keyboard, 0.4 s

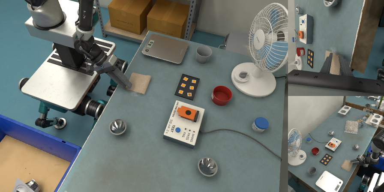R -89 861 643, 59 77 -24, -71 64 29, 28. Camera 890, -1 83 56, 100 1 0

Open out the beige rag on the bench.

> a2 f2 x15
